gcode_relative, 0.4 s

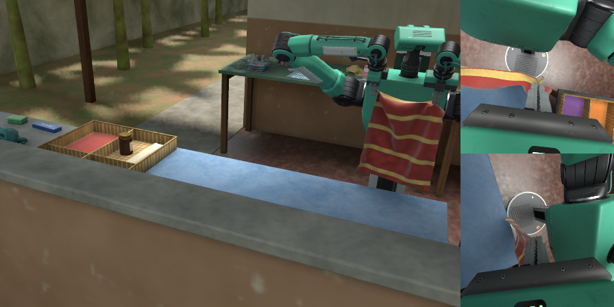R 289 -109 411, -42 -1 -91, -91 0 42, 2. L 290 122 410, -42 -1 -91, -1 100 -1, 3. Base. Camera 2090 34 903, -84 -35 -41, -40 92 2

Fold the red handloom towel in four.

T1 G91 G1 X-0.2 Y-2.9 Z-0.2 A0.0 B0.0 C0.0 S3.3
T2 G91 G1 X-0.4 Y-3.0 Z0.4 A-0.1 B0.1 C-0.4 S3.2
M100 (base) -7.4 -88.2 0.0
